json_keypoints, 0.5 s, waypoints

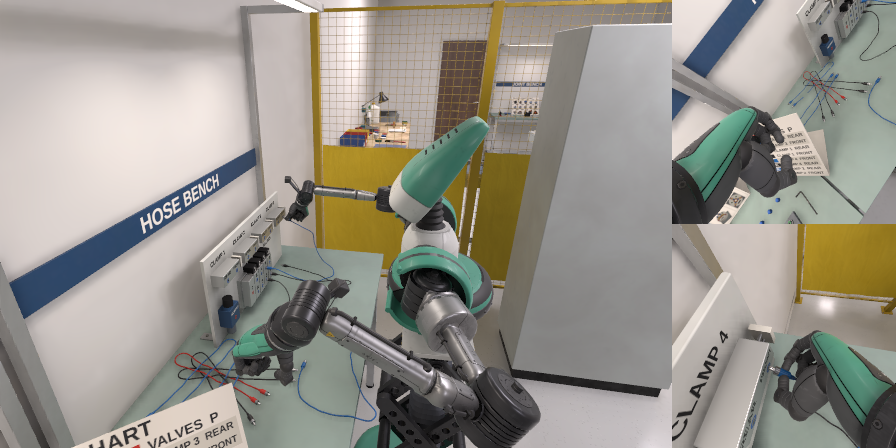R 605 -540 219, 59 20 -78, -6 -95 -29, 0, tips 17 36 106, 19 56 108, 6 45 63, -10 42 56, -22 42 51. L 290 482 380, 0 0 -100, -91 42 0, 10, tips 17 -29 107, 18 -65 108, 6 -44 74, -10 -40 66, -21 -39 60. Base. Camera 77 950 886, 18 -90 -40, -98 -20 -1
{"right": {"points": [534.3, -563.7, 313.0, 605.6, -530.1, 221.9, 604.3, -549.2, 216.1], "thumb": [17.1, 35.5, 105.6], "index": [19.3, 55.7, 107.9], "middle": [6.4, 45.2, 63.0], "ring": [-9.7, 42.4, 56.1], "little": [-21.9, 41.8, 50.8]}, "left": {"points": [290.1, 482.8, 500.1, 276.7, 488.7, 380.1, 303.8, 476.2, 380.2], "thumb": [17.4, -29.3, 106.7], "index": [17.6, -64.9, 107.9], "middle": [6.3, -43.6, 74.3], "ring": [-9.8, -40.3, 66.0], "little": [-21.3, -39.2, 59.7]}, "base": [0.0, 0.0, 0.000]}

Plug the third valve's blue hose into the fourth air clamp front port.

{"right": {"points": [538.3, -565.1, 319.6, 609.7, -531.6, 228.6, 608.4, -550.7, 222.7], "thumb": [19.7, 53.5, 94.2], "index": [22.4, 36.7, 94.5], "ring": [-10.6, 42.2, 56.6], "little": [-21.3, 40.9, 51.4]}, "left": {"points": [290.0, 482.8, 500.2, 276.7, 488.7, 380.1, 303.6, 476.2, 380.2], "thumb": [17.3, -29.1, 106.0], "index": [17.1, -64.7, 108.0], "middle": [6.2, -43.6, 74.7], "ring": [-10.7, -40.2, 66.2], "little": [-20.9, -39.8, 59.4]}, "base": [-0.1, 0.1, 0.000]}
